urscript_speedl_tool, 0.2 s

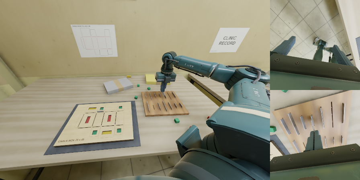R 185 341 498, 0 100 0, 100 0 6, 1. L -492 301 -23, 0 100 0, 62 0 78, 110. Base. Head -34 35. Camera 428, 0 57 82, 100 0 0

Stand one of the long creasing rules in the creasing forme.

speedl(in_tool([-0.099, -0.271, -0.007, 0.00, 0.00, 0.00]), a=5) # right
rq_move(255) # right
speedl(in_tool([0.000, 0.000, 0.000, 0.00, 0.00, 0.00]), a=5) # left
rq_move(0) # left
set_base([0.000, 0.000, 0.00])
set_head([0.00, 0.00])
